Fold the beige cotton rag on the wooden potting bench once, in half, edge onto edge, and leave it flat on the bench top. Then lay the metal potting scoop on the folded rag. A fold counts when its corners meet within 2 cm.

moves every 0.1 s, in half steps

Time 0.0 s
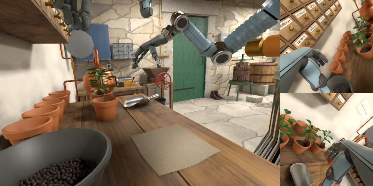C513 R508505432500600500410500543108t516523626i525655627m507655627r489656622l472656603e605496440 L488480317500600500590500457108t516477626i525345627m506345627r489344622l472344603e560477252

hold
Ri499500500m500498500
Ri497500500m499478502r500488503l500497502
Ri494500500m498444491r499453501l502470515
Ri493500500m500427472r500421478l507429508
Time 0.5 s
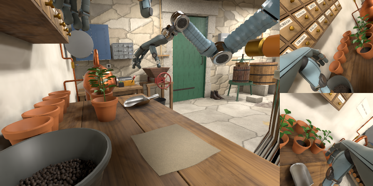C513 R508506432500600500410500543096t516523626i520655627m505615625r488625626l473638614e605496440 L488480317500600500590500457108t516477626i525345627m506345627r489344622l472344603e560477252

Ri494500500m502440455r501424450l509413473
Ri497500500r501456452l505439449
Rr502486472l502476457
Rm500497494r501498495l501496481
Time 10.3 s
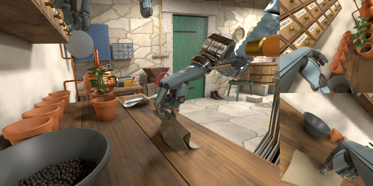C513 R518539349500600500402500482000t518581626i518595626m507571579r490565558l478562551e605511411 L488480317500600500590500457108t516477626i525345627m506345627r489344622l472344603e561477252

R433498475501500496500
R429510475501500492500
R431520475502500488500e432448469
R437528476504500486500e425432476
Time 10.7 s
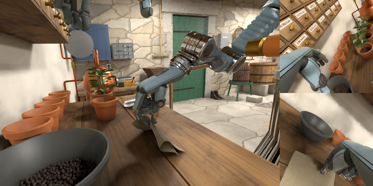C513 R503541343507600501402507482000t518581626i518595627m507571579r490565558l478562551e591502402 L488480317500600500590500457108t516477626i525345627m506345627r489344622l472344603e560477252

R444534481505500483500e430426469
R452536484503500480500e440426456
R461532488503500484500m500499496e455436450
R473526494502500488500e471450453
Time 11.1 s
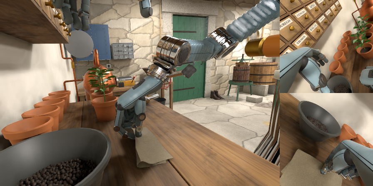C513 R493549339521598504404522482000t518581626i518595627m507571579r490565558l478562551e578486393 L488480317500600500590500457108t516477626i525345627m506345627r489344622l472344603e560477252

R484516497e484468471
R494508499e494486489
R498504500e498496498
hold
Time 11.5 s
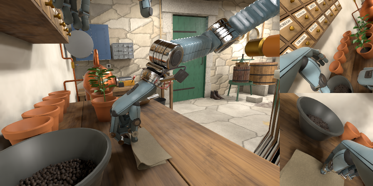C513 R491551339524597505405524482000t518581626i518595627m506571579r490565558l478562551e575482388 L488480317500600500590500457108t516477626i525345627m506345627r489344622l472344603e560477252

hold
hold
R498498500499502504500t500521490m501499497
R494498499499504508500t499513495i503483494r500500502l501500502
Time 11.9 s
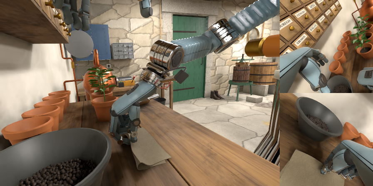C513 R490551338522598504404522483000t518581626i518595627m507571579r490565558l478562551e575482389 L488480317500600500590500457108t516477626i525345627m506345627r489344622l472344603e560477252

R492500499499502508500t498498500i500501499m500498500r500500505l502499507e499498506
R492500499497502508500t498490501i498514501m500498501r501497510l502497509e497494508
R492498499496502510500t498488500i498517500r500499510l501499508e499500508
R492498499498502510500t498490500l501500505e499498504
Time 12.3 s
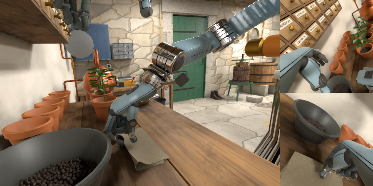C513 R488551338516599502403516484001t517571627i517606628m507571580r491562567l479560559e575482390 L488480317500600500590500457108t516477626i525345627m506345627r489344622l472344603e560477252

R494500499499504508500t499495499i500505500m500498501r500501504e498498502
R492498499499504508500l501500502
R492498499498502510500i500499500r500500502e498498502
R494498497498502510500e498496502
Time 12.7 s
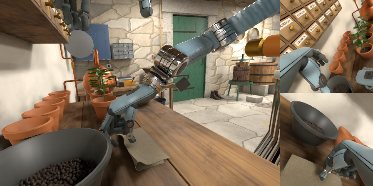C513 R486551337508600501401508486008t517567626i516611627m507570581r491563571l479560563e575481390 L488480317500600500590500457108t516477626i525345627m506345627r489344622l472344603e560477252

R494498499498502510500
R494498499499502508500e500500502
R498498500499502508500e497498504
R498496498500502510500e499498506
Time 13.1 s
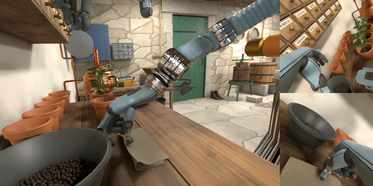C513 R484550337502600500401502488007t517567626i516611627m507570581r490563572l479560563e575481391 L488480317500600500590500457108t516477626i525345627m506345627r489344622l472344603e560477252

R500498500
hold
hold
Rm500499501
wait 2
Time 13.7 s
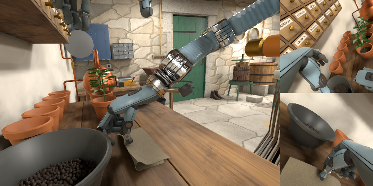C513 R484550337500600500401500488007t517567626i516611627m507570581r490563572l479560563e575481391 L488480317500600500590500457108t516477626i525345627m506345627r489344622l472344603e560477252

R500500500499504504500
R498502500499508508500e501502494
R498502500499510508500
R496500501499510508500e502500488
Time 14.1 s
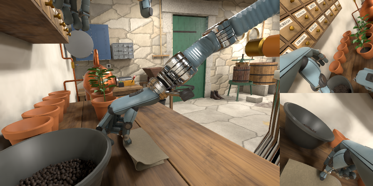C513 R483551337496600500400496493007t517567626i516611627m506570581r490563572l479560563e575482390 L488480317500600500590500457108t516477626i525345627m506345627r489344622l472344603e560477252

R498502500500508510500
R498500500500508510500
R498498500501510508500
R496498499501508508500
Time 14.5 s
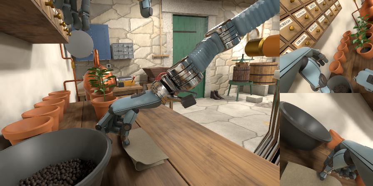C513 R482551337488599500401488501007t517567626i516611627m506570581r490563572l479560563e576483387 L488480317500600500590500457108t516477626i525345627m506345627r489344622l472344603e560477252

R498500500499504506500
R500500500500502502500
hold
hold
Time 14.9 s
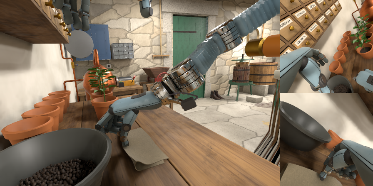C513 R482551337486599500401486503007t517567626i516611627m506570581r490563572l479560563e577483386 L488480317500600500590500457108t516477626i525345627m506345627r489344622l472344603e560477252

R504484503500498498500t499494501i500506500
R506468501501494494500t499493501i500507500
R514466500501492492500e482470538
R527472494500492490500e480464539
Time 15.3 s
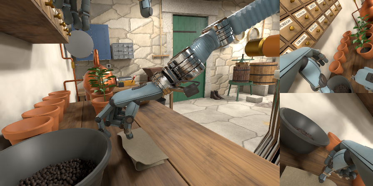C513 R484545336490600501400490498016t517561627i516618627m506569582r490563572l479560563e574480391 L488480317500600500590500457108t516477626i525345627m506345627r489344622l472344603e560477252

R551486488500490488500e485476540
R572496481503488484500
R587500475503486482500
R594502472501484482500
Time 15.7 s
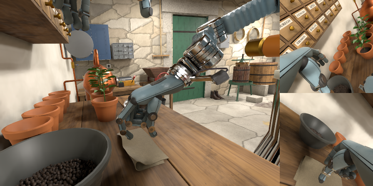C513 R501544332501600501401501489017t517560627i516618627m506569582r490563572l479560563e573477400 L488480317500600500590500457108t516477626i525345627m506345627r489344622l472344603e560477252

R589504474501484482500
R580508478503486482500
R563510484503490484500
R542510489500494490500
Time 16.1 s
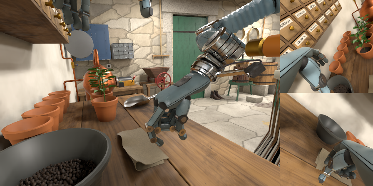C513 R517545327512599503403512480017t517560627i516618627m506569582r490563572l479560563e574478404 L488480317500600500590500457108t516477626i525345627m506345627r489344622l472344603e560477252

R521506495499496494500
R508502499
hold
hold
R496502497500496502500t499505499i500494500
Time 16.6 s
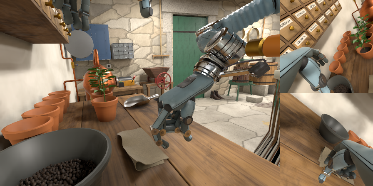C513 R519546327514599503403514478017t517560627i516618627m506569582r490563572l479560563e574479405 L488480317500600500590500457108t516477626i525345627m506345627r489344622l472344603e560477252

R492502497499490504500t499510501i500488500
R490504496497484504500t499511499i500488500
R487506494497478506500t499509499i500495500
R485508494497476508500t499505499
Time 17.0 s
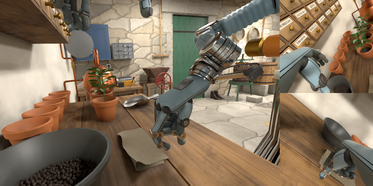C513 R517547326510599503406511467002t517570627i516608627m506569581r490563572l479560563e574478406 L488480317500600500590500457108t516477626i525345627m506345627r489344622l472344603e560477252

R483508493494474509500t499502501i500498500m501500498r500500498l501500498
R483508493494472509500t499500501i500495500m501500500r499500500l501500500
R483508491494472509500i501498500r500500499l501500500
R485506494495476507500t498499499i500497500m500502500r500500501
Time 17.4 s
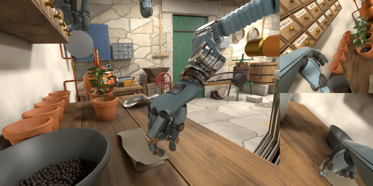C513 R512549324503600501415503447000t518575628i516606627m507567582r490563571l479560562e574478408 L488480317500600500590500457108t516477626i525345627m506345627r489344622l472344603e560477252

R487506494497480506500t498497500
R488504496497484506500t499499499
R492502497497488506500i500498500
R498510500
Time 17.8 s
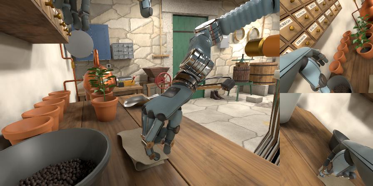C513 R509550322499600499423498437000t518575627i516606628m506568582r491563571l479560563e573476408 L488480317500600500590500457108t516477626i525345627m506345627r489344622l472344603e560477252

R500518500t498500500
R500516500
R502512500
R502508500i500498500
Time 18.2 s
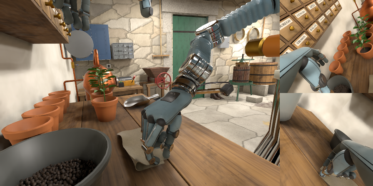C513 R509553322498600499423498436000t517575627i516605627m507568581r491563571l479560563e574478407 L488480317500600500590500457108t516477626i525345627m506345627r489344622l472344603e560477252

hold
Ri500497500
Rt498500499
Rt498503500i500495500
R502506500t499505500
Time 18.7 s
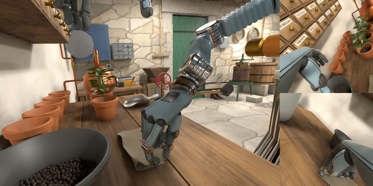C513 R509553322498600499423498437000t517575627i516604627m506569581r491563571l479560563e574478407 L488480317500600500590500457108t516477626i525345627m506345627r489344622l472344603e560477252

hold
R502506502t499500499
Rt499505498i500495500
Rt499508497
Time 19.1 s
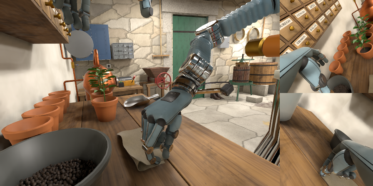C513 R509553322498600499423498436000t517577627i517603627m506570582r491563571l479560563e574478407 L488480317500600500590500457108t516477626i525345627m506345627r489344622l472344603e560477252

Rt499499500i501495500
hold
Ri500499500
Ri499501500
Rt498504499
hold
R502504500
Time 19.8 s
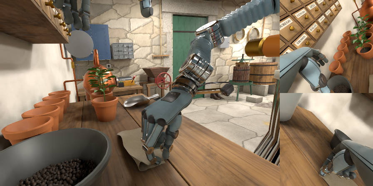C513 R509553322498600499423498437000t517577627i517603627m506570582r491563571l479560563e574478407 L488480317500600500590500457108t516477626i525345627m506345627r489344622l472344603e560477252

R500502500t499499500
Rt499497500
Rt499498500
Rt499500500
Rt499504499
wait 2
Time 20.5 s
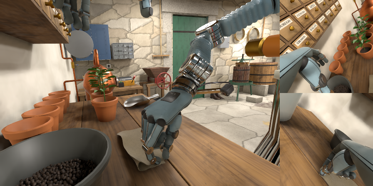C513 R509553322498600499423498437000t518578626i517603627m507570582r491563571l479560563e574478407 L488480317500600500590500457108t516477626i525345627m506345627r489344622l472344603e560477252

Rt498503500
Rt497491502i499512500
Rt498473500i499527500
R502502502t498465498i499535498e496492499
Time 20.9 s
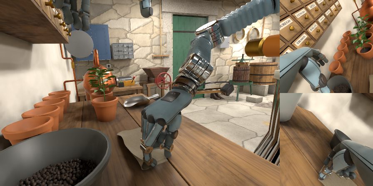C513 R509553322498600499423498437018t516561628i516621628m506570582r491563571l479560563e574478407 L488480317500600500590500457108t516477626i525345627m506345627r489344622l472344603e560477252

Rt499471496i500519499e496492499
Rt500482496i500504500
Ri500495501
Rt500487496
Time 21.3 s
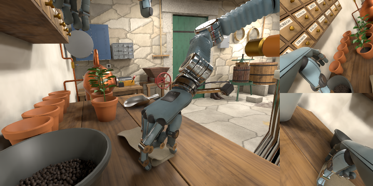C513 R509553322499600499423498437036t517548628i516632627m506569582r491563571l479560563e573477407 L488480317500600500590500457108t516477626i525345627m506345627r489344622l472344603e560477252

R502498502
R502494500500502498500t499488496
R500494500500508498500
R500490500500516498500t498496499
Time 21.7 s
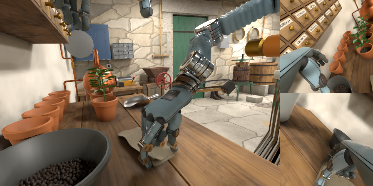C513 R509552322500600499421499439037t517546628i516631627m507569582r491563571l479560563e573477407 L488480317500600500590500457108t516477626i525345627m506345627r489344622l472344603e560477252

R502486500503524496500t499500500
R502482500503530494500t499501500
R502480500503532494500
R502482500503532492500
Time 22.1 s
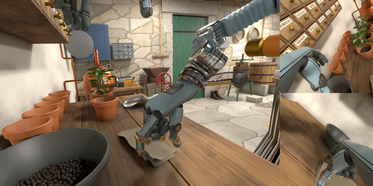C513 R510548322504600501408504460037t516547628i516631627m506569582r491563571l479560563e574479405 L488480317500600500590500457108t516477626i525345627m506345627r489344622l472344603e560477252

R500484500503532492500t500501500
R498486502505526495500
R498490500503518496500
R500496500502512498500
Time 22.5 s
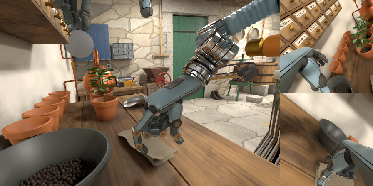C513 R510545322509600502403509477036t516548628i516631627m506569582r491563571l479560563e574479399 L488480317500600500590500457108t516477626i525345627m506345627r489344622l472344603e560477252

hold
hold
R508496503500492500500
R514492504500486500500
